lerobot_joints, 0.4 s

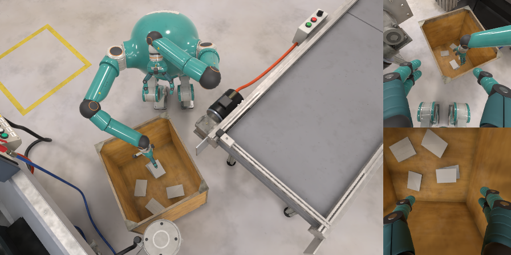R joints 143 50 -122 97 97 -50 -140, 586 -104 325, 0 0 -100, -85 -53 1, 124, tips 0 -71 145, 12 70 147, -12 70 147. L joints 169 39 -58 129 104 -115 -144, 398 -1 741, 61 0 -79, 0 -100 0, 100, tips 0 59 145, 12 -57 147, -12 -58 147. Torso joints 7. Camera 1094 176 1861, -41 -2 -91, 1 100 -3
{"right_j1.pos": 143.2, "right_j2.pos": 50.0, "right_j3.pos": -121.9, "right_j4.pos": 97.4, "right_j5.pos": 96.7, "right_j6.pos": -50.5, "right_j7.pos": -139.5, "right_grip.pos": 98, "right_thumb_x.pos": 0.0, "right_thumb_y.pos": -71.3, "right_thumb_z.pos": 145.2, "right_index_x.pos": 11.5, "right_index_y.pos": 69.7, "right_index_z.pos": 146.8, "right_middle_x.pos": -11.5, "right_middle_y.pos": 69.7, "right_middle_z.pos": 146.8, "left_j1.pos": 168.7, "left_j2.pos": 38.6, "left_j3.pos": -58.0, "left_j4.pos": 129.3, "left_j5.pos": 103.9, "left_j6.pos": -115.4, "left_j7.pos": -143.9, "left_grip.pos": 79, "left_thumb_x.pos": 0.0, "left_thumb_y.pos": 59.3, "left_thumb_z.pos": 145.4, "left_index_x.pos": 11.5, "left_index_y.pos": -57.2, "left_index_z.pos": 147.0, "left_middle_x.pos": -11.5, "left_middle_y.pos": -58.2, "left_middle_z.pos": 146.9, "t1.pos": 7.0}

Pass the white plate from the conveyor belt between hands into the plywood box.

{"right_j1.pos": 150.9, "right_j2.pos": 56.6, "right_j3.pos": -115.0, "right_j4.pos": 102.6, "right_j5.pos": 102.4, "right_j6.pos": -61.9, "right_j7.pos": -141.8, "right_grip.pos": 98, "right_thumb_x.pos": 0.0, "right_thumb_y.pos": -71.8, "right_thumb_z.pos": 145.2, "right_index_x.pos": 11.5, "right_index_y.pos": 69.7, "right_index_z.pos": 146.9, "right_middle_x.pos": -11.5, "right_middle_y.pos": 69.6, "right_middle_z.pos": 146.9, "left_j1.pos": 169.0, "left_j2.pos": 38.7, "left_j3.pos": -58.0, "left_j4.pos": 129.1, "left_j5.pos": 104.0, "left_j6.pos": -115.3, "left_j7.pos": -144.0, "left_grip.pos": 80, "left_thumb_x.pos": 0.0, "left_thumb_y.pos": 59.3, "left_thumb_z.pos": 145.1, "left_index_x.pos": 11.5, "left_index_y.pos": -57.4, "left_index_z.pos": 147.0, "left_middle_x.pos": -11.5, "left_middle_y.pos": -58.6, "left_middle_z.pos": 146.9, "t1.pos": 5.4}
